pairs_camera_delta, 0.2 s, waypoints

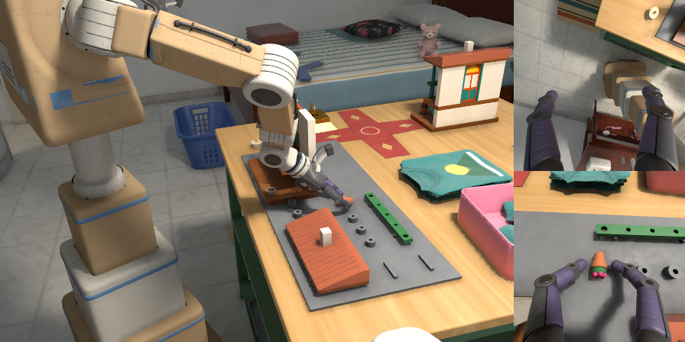R 216 68 1210, 74 51 44, 21 45 -87, 36, tips 0 -27 146, 0 26 147. L -296 -390 1507, 7 88 47, 56 36 -75, 126, tips 0 75 146, 0 -74 147. Base. Camera 1457, -7 -88 -47

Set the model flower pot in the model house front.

R: position x=+1 y=+2 z=+1 grip=-1 thumb thumb_x=+0 thumb_y=+0 thumb_z=+0 index index_x=+0 index_y=+1 index_z=+0 | L: position x=+0 y=+0 z=+0 rotation rx=+0.0 ry=+0.0 rz=+0.0 | base forward=+0 left=+0 turn_left=+0.0
